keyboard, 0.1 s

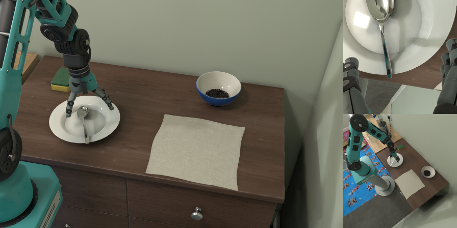R -221 881 1003, 13 99 -9, 95 -9 29, 106, tips 0 -64 122, 19 64 123, 0 62 123, -19 64 123. Camera 962, 2 67 75, 100 -3 0

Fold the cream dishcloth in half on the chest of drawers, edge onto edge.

> d7 r1 s3 e1 x4 thumb 0 3 0 index 0 -4 0 middle 0 -3 0 ring 0 -4 0
